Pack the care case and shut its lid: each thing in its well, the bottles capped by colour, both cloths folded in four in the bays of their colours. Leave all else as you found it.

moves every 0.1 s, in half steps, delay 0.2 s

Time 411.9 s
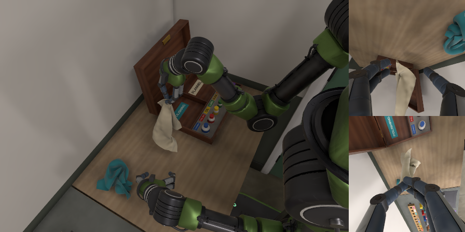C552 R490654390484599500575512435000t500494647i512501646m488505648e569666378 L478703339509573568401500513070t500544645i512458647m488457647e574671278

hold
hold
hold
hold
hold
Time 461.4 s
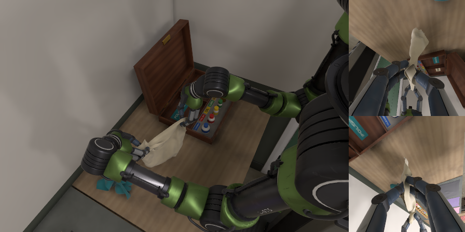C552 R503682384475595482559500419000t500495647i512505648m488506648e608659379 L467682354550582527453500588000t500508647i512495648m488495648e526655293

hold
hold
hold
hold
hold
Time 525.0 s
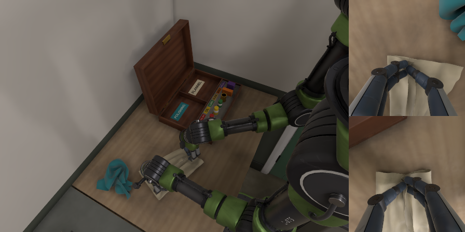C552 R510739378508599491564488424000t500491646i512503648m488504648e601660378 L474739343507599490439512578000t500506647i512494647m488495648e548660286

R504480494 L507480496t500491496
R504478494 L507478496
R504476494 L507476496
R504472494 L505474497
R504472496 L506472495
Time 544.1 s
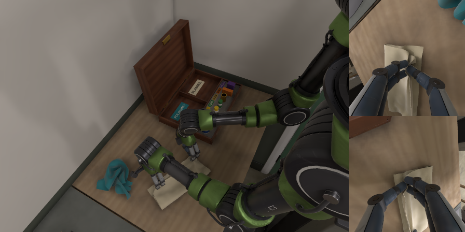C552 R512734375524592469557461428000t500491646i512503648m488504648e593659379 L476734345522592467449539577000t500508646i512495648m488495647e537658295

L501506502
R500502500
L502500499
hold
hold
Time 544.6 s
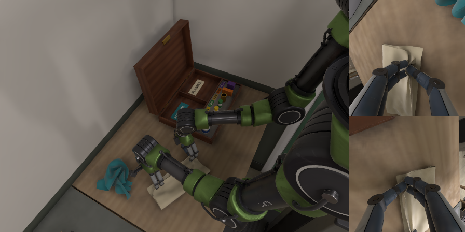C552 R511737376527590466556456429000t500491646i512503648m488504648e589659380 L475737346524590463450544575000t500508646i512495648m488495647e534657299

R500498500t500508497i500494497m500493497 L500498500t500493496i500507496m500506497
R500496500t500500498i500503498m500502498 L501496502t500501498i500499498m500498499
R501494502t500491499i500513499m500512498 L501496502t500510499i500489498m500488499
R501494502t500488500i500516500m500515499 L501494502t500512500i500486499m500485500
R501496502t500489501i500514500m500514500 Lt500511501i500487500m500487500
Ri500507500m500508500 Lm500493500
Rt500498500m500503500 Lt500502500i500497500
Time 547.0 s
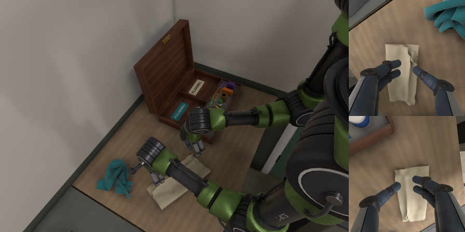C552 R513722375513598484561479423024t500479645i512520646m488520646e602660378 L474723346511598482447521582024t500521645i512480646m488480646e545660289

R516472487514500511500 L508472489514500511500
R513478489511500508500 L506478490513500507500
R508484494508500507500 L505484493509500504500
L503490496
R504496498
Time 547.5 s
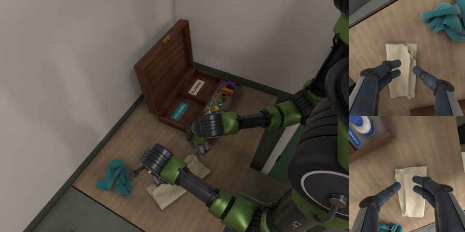C552 R516715373503600496562495422024t500479645i512520646m488520646e609660379 L475716344503600495446505584024t500521645i512480646m488480646e553660282

L500498500501500502500
L502498499
hold
R502500499
R503506496 L502506499496500497500
R504514494 L499514498493500495500
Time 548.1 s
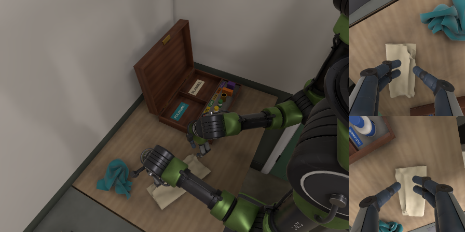C552 R516715373502600497562497422024t500479645i512520646m488520646e610660380 L475715344502600497447503584024t500521645i512480646m488480646e554660281

R504524489 L496524497487500493500
R503530487 L496530496485500492500
R504534487 L496532496484500490500
R504534485 L493532495484500490500
R505534484 L493532495484500490500
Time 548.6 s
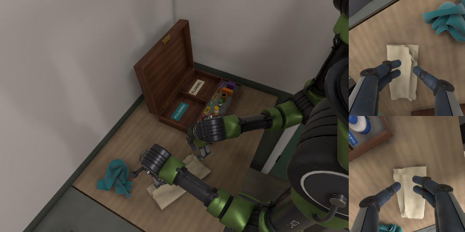C552 R516719371502600497562496422024t500479645i512520646m488520646e610660380 L475719343505599491447511584024t500521645i512480646m488480646e551660284

R504534485 L493532495484500490500
R504534487 L494532496484500490500
R504534487 L496532496484500490500
R504534487 L496532496487500491500
R504536487 L496534496489500492500
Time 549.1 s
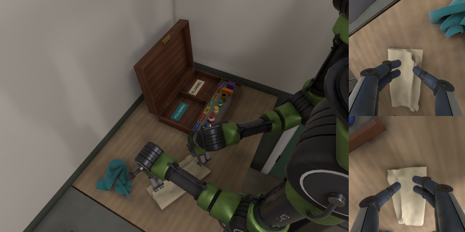C552 R517726368502600497562497422024t500479645i512520646m488520646e609660379 L473726342513597479448525582024t500521645i512480646m488480646e544660289

R504536491 L498534496
R504536494 L499532498
R501532497 L502530499498500501500
R502530499 L502528499
R502522499 L502522499
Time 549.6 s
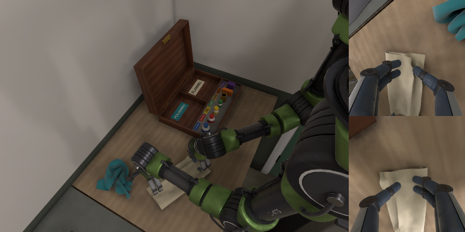C552 R517734366502600497562496422024t500479645i512520646m488520646e607660379 L472734341518594472450534580024t500521645i512480646m488480646e539659293

R503518501 L502514499
hold
L502502499
hold
hold
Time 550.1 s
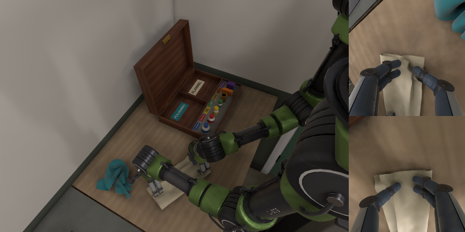C552 R517739366502600497562496422024t500479645i512520646m488520646e606660379 L472738341518594471450534579024t500521645i512480646m488480646e538659293

hold
R502502499
R502504499
R502504499
hold
L496500497
L491500496
L487500493
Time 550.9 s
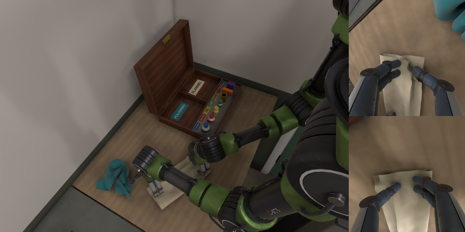C552 R517740366502600497562497422023t500479645i512520646m488520646e606660379 L472738341518594471450534579023t500521645i512480646m488480646e538659293

L485498492t500502501
L485498492
Rt500499501 L487498493
L493500495
hold
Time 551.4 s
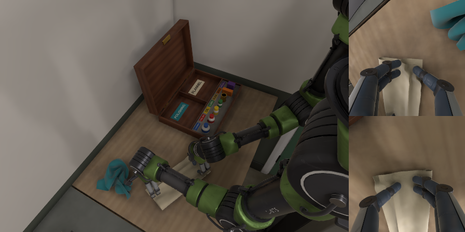C552 R517740366502600497562497422023t500479645i512520646m488520646e606660379 L469738340518594471450534579024t500521646i512480646m488480646e537658294

hold
hold
R502496499 L502492499
R502486499 L502484499t500501500
R502474499 L502472499
R502464499 L502464499t500499499
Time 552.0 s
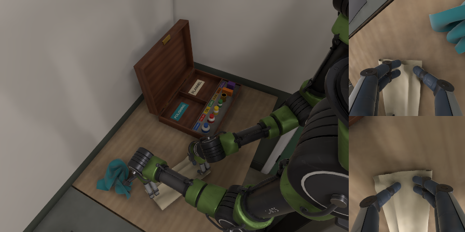C552 R517740366502600497562497422024t500479646i512520646m488520646e606660379 L468738339518594471450534579024t500521646i512480646m488480646e536658294

R504458498 L502456499
R502454499 L503454501t500499500
R502466499 L503466501
hold
hold
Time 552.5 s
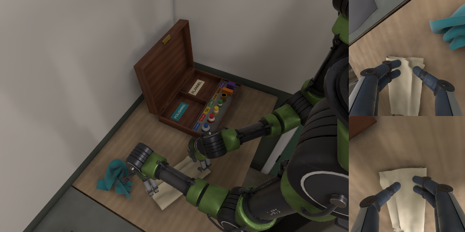C552 R517731366502600497562497422024t500478646i512520646m488520646e608660379 L468730339518594471449534579024t500521645i512480646m488480646e538659293

hold
R510490506 L505496502502508499500t500504500i500496500m500496500
R519480515500502500500 L511494504504514500500t500510500i500490500m500490500
R533468526501502502500 L519490506507524501500
R540462531503504501500 L525488510508530503500
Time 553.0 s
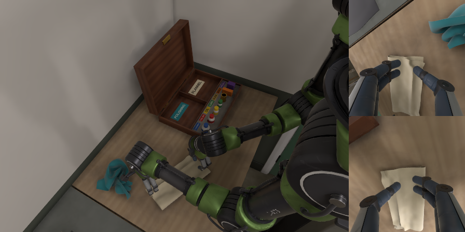C552 R518729366502600497562496422024t500478646i512520646m488520646e608660379 L468728339517594471452534581028t500523646i512478646m488478646e538659293

R545458536503504501500 L528488511511534504500
R546456535503504501500 L528488511511534504500
R546458535 L527490509510534502500
R546458535503504501500 L525490510510534502500
R546458535503504501500 L525488510510534502500
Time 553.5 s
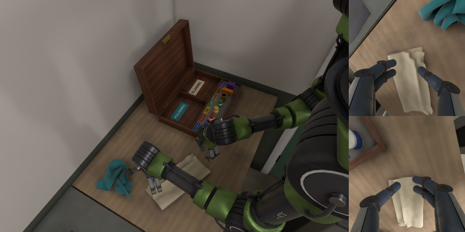C552 R526721373501600498560498420024t500478646i512520646m488520646e618659382 L473726341509596475471527592043t500531646i512470646m488470647e542660290

R546458535503504501500 L527488509510534502500
R549460536503504501500 L527488509510534502500
R551464535503506501500 L527490509510534502500
R554468536501508502500 L525492510510534502500
R554472536500508500500 L524494508509534500500
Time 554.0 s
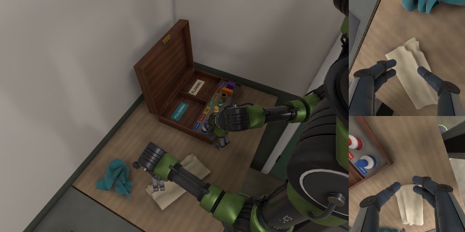C552 R536712381500600500558500418024t500478646i512520646m488520646e630657384 L478724344502598480495520598044t500531646i512470646m488470647e547660287

R555474535500510500500 L524498508508536498500
R555476535502510499500 L527502509505536497500
R558476536502510499500 L525504510505536497500
R556478537502510499500 L524506508505536497500
R556478537500510500500 L524506508505536497500
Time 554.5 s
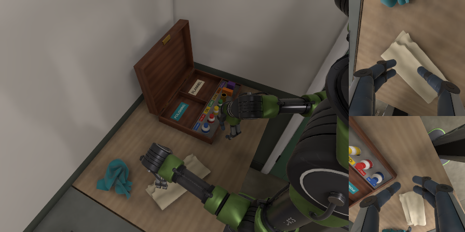C552 R548706389500600500552500414024t500478646i512520646m488520646e642653383 L483723346497599486522514597044t500531646i512470646m488470647e549660285

R555478535500510500500 L526506507505534497500
R555476535500510500500 L524506508504534498500
R555476535502510499500 L524506508504534498500
R556476537502510499500 L524506508505536497500
R558476536500510500500 L524506508505536497500
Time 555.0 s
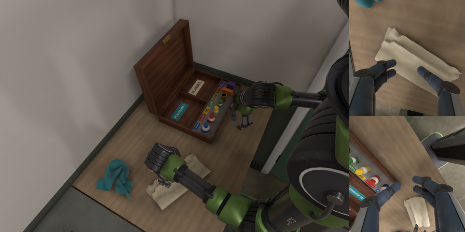C552 R560701397500600500545500411024t500478646i512520646m488520646e653648377 L489725348496599490547510588044t500531646i512470646m488470647e550660285

R556476537501510502500 L524506508504536496500
R555478535501510502500 L524506508503536496500
R550480533502510499500 L521506507503532496500
R546480529502508499500 L519506506504528498500
R536484522502506499500 L516504505504522498500
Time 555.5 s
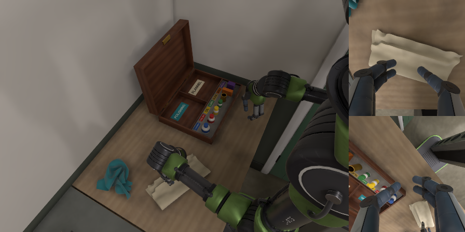C552 R572696405499600500538500408024t500478646i512520646m488520646e660642362 L494726350496600495569507572044t500531646i512470646m488470647e549660285

R526488516 L511504504504516498500
R516494510500502500500 L507502501502510499500
R509498504500502500500
hold
hold
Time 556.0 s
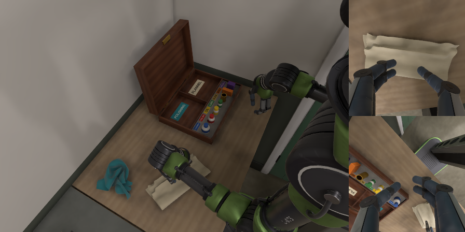C552 R578694409500600500535500406024t500478646i512520646m488520646e658639348 L496727351496600497578505562044t500531646i512470646m488470647e549660286

hold
L500510500t500503500i500497500m500497500
L500522500
L500534500
L500536500
L500536500502500499500
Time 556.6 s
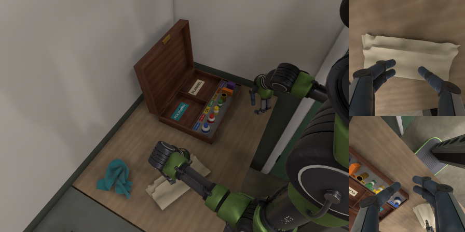C552 R579694409500600500534500406024t500478646i512520646m488520646e658639347 L496729351496600497578505562047t500533646i512468646m488468647e549660286

L500532500
L500528500
L500522500500500500500
L502516499
L502510499
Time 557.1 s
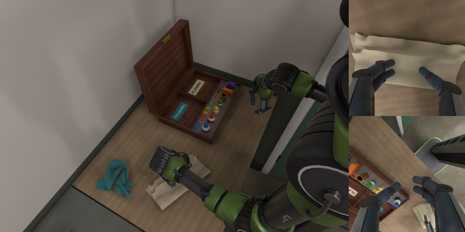C552 R579694409500600500534500406024t500478646i512520646m488520646e658639347 L496737351497600498578504562049t500534646i512467646m488467647e547660287

hold
hold
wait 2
L500502500
L500504500
L500506500
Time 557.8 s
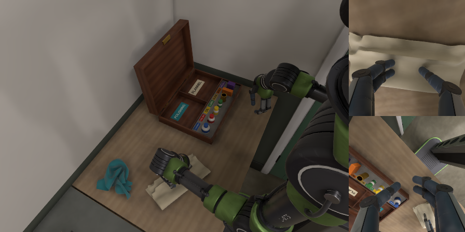C552 R579694409500600500534500406024t500478646i512520646m488520646e658639347 L496739351497600498578504562049t500534646i512467646m488467647e547660287

L502506499
L502508499
L501508497
hold
hold
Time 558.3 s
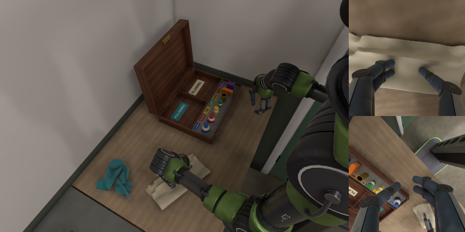C552 R579694409500600500534500406024t500478646i512520646m488520646e658639347 L496740352497600498578504562049t500533645i512467646m488467647e547660288

hold
Lt500495500i500505500m500505500
hold
Lm500505500
Lt500496500i500505500m500505500
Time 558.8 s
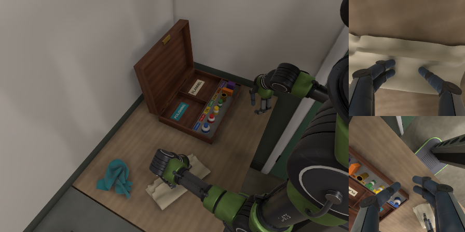C552 R579694409500600500534500406024t500478646i512520646m488520646e658639347 L496740352497600498578503562045t500532645i512469646m488469647e546660288

L501504497t500496500m500505500
L501506497i500504500m500505500
Lt500496500i500504500m500505500
Li500504500m500505500
Lt500496500i500504500m500505500
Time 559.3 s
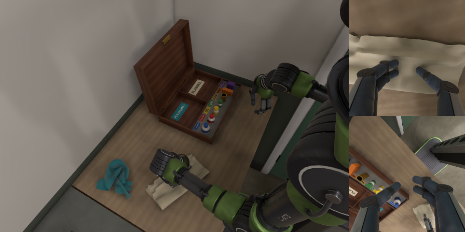C552 R579694409500600500534500406024t500478646i512520646m488520646e658639347 L496740352497600498578503562035t500527645i512475646m488476647e546660288

Li500504500m500505500
Lt500497501i500504500m500505500
Lt500497501i500504500m500505500
Lt500497501i500504500m500505500
Lt500496500i500504500m500505500
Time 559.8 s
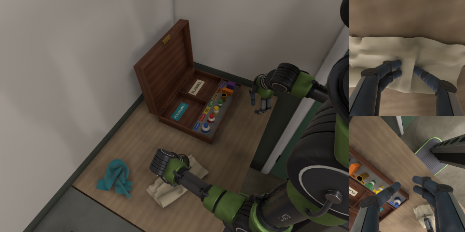C552 R579694409500600500534500406024t500478646i512520646m488520646e658639347 L496740352497600498578503562023t500523645i512481646m488483647e546660288

Lt500496500i500504500m500505500
Lt500496500i500504500m500506500
Lt500496501i500504501m500506500
L501508497t500496501i500504501m500506500
Lt500496500i500505500m500506500
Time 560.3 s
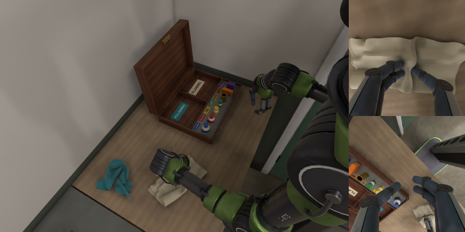C552 R579694409500600500534500406024t500478646i512520646m488520646e658639347 L496740352497600498578503562012t500518645i512487646m488491647e546660288

L501506497t500495500i500506499m500506499
Lt500495500i500506499m500506499
Lt500501500i500506500
hold
Li500506499m500501499
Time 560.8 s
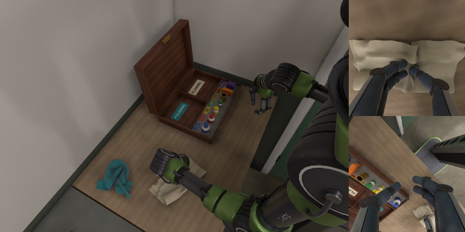C552 R579694409500600500534500406024t500478646i512520646m488520646e658639347 L496740352497600498578504562002t500514646i512493647m488496647e546660288

Lt500496499i500503498m500503498
Lt500492498i500504498m500505498
Lt500490497i500505497m500507497
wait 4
L501504497
L501502497
L501500497
L501496497
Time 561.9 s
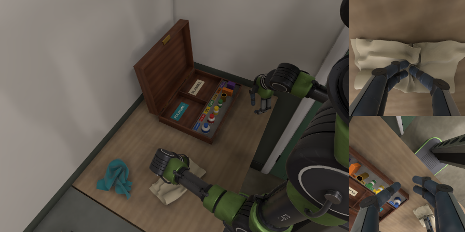C552 R579694409500600500534500406024t500478646i512520646m488520646e658639347 L496740352497600498578504562000t500513645i512496646m488497647e546660288

L504490498
L504486498
L502482499
L500478500
L499476498
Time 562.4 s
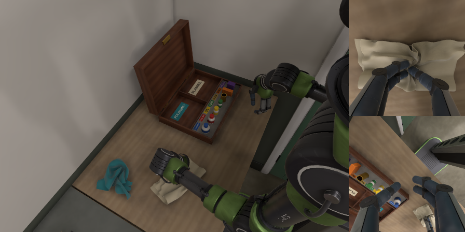C552 R579694409500600500534500406024t500478646i512520646m488520646e658639347 L496739351497600498578504562000t500512645i512497646m488497647e547660287

L500472500
L502468499
L500466500
L502464499
L500462500
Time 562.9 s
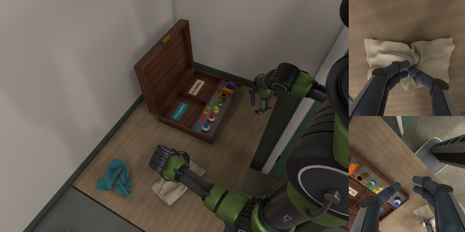C552 R579694409500600500534500406024t500478646i512520646m488520646e658639347 L496734351497600498578504562000t500512645i512497646m488497647e548660287

L502462499
L502474499
L502486499
hold
hold
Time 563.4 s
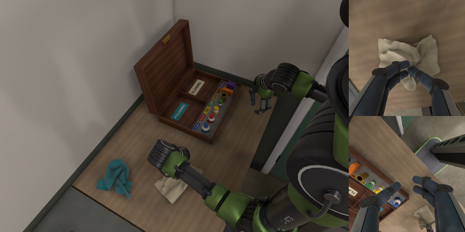C552 R579694409500600500534500406024t500478646i512520646m488520646e658639347 L496726352497600498578504562000t500512645i512497646m488497647e549660286

hold
L499490498
L499480498500498500500
L497468499500496500500
L500460500500494500500
L498456501500494500500
